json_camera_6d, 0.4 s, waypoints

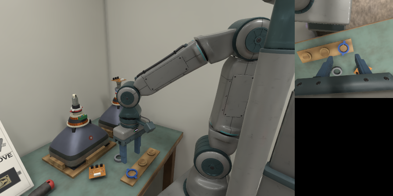R -58 199 587, -2 94 33, -63 25 -74, 56. Camera 1247, 2 -94 -33
{"arm": {"position": [-0.058, 0.199, 0.587], "rotation": [0.780, 0.225, -0.584, -0.626, 0.249, -0.739], "gripper": 0.056}}

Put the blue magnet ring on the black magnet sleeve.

{"arm": {"position": [-0.057, 0.270, 0.610], "rotation": [0.810, 0.212, -0.546, -0.586, 0.260, -0.768], "gripper": 0.056}}
